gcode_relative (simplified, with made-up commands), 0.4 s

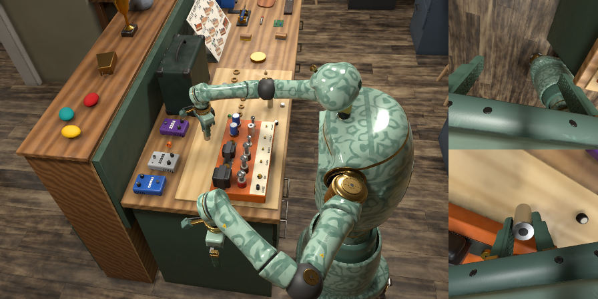R 630 -203 910, 1 0 -100, 64 -77 0, 26. L 440 400 1043, 0 0 -100, 0 -100 0, 110. Base. Camera 245 950 2079, 18 -66 -73, -98 -18 -8

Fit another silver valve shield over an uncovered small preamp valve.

T1 G91 G1 X-75.5 Y12.2 Z72.4 A0.0 B-0.1 C4.0 S15.2
